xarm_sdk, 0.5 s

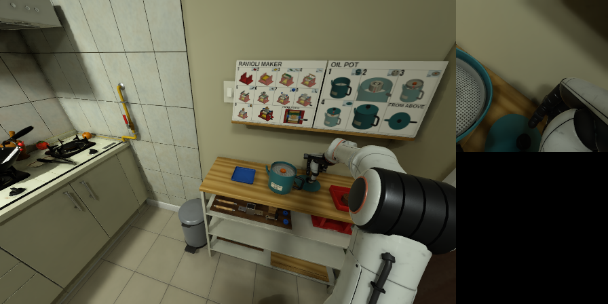R 747 -153 857, 3 0 -100, 100 -5 3, 26, tips 22 32 176, 22 98 178, 9 62 105, -14 57 93, -30 55 84. Camera 30 172 1419, 83 16 -53, 19 -98 0
arm.set_servo_cartesian([747.4, -152.9, 857.2, 178.3, 0.1, 87.1])
arm.set_gripper_position(164)
arm.move_thumb(21.6, 32.4, 176.3)
arm.move_index(22.2, 98.4, 177.7)
arm.move_middle(8.8, 61.6, 104.7)
arm.move_ring(-14.0, 57.3, 93.4)
arm.move_little(-30.1, 55.5, 84.1)

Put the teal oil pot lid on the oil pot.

arm.set_servo_cartesian([747.4, -152.5, 839.0, 177.9, -0.1, 87.1])
arm.set_gripper_position(152)
arm.move_thumb(21.9, 35.3, 176.2)
arm.move_index(21.5, 97.7, 177.7)
arm.move_middle(8.3, 61.6, 105.7)
arm.move_ring(-13.9, 57.1, 94.3)
arm.move_little(-30.1, 55.0, 84.6)
